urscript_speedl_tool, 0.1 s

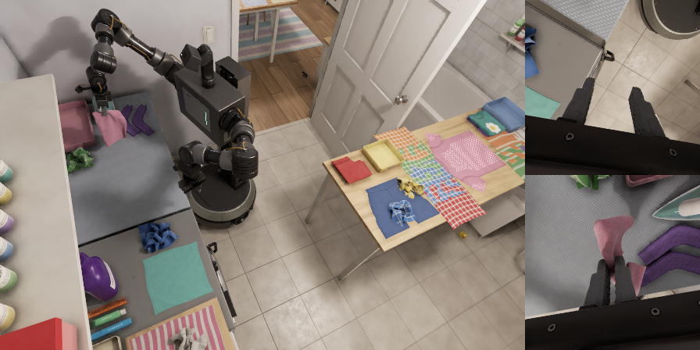R -681 1116 1081, -14 99 -6, -41 0 91, 8. L -208 1235 717, 0 100 0, 74 0 68, 44. Base. Camera 2238, 8 83 56, 100 -9 0

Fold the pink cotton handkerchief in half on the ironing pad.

speedl(in_tool([0.000, 0.000, 0.000, 0.00, 0.00, 0.00]), a=5) # right
rq_move(240) # right
speedl(in_tool([0.000, 0.000, 0.000, 0.00, 0.00, 0.00]), a=5) # left
rq_move(152) # left
set_base([0.000, 0.000, 0.00])
